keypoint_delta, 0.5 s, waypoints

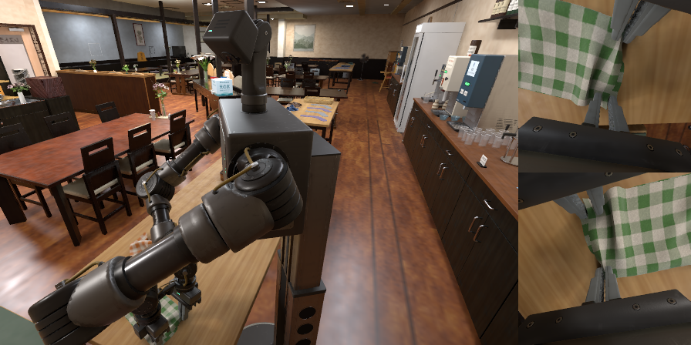R -252 826 563, -11 98 -16, -81 0 59, 5. L -314 825 479, -2 100 1, 80 2 -59, 15. Base. Camera 841, 0 45 89, 100 0 0

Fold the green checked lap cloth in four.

R499504501505500498498500503 L516488491504504498472496522 B500500500
